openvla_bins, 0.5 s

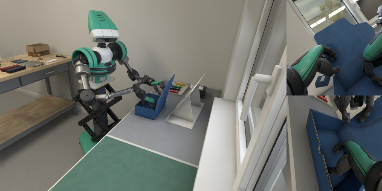R 41 107 1368, -3 90 43, 93 -13 34, 61, tips 14 7 124, 23 84 125, 6 83 124, -9 40 65, -22 39 58. L 154 -17 1384, 49 84 -22, -49 48 73, 30, tips 15 -25 124, 24 -71 125, 6 -68 125, -10 -40 66, -21 -39 60. Base. Camera 710, 3 -90 -44

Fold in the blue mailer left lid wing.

128 128 128 128 128 128 158 128 128 128 128 128 128 128 128 128 128 128 128 128 128 128 67 112 151 158 132 161 81 128 128 128 127 129 128 129 128 128 128 128 128 128 128 128 128 128 128
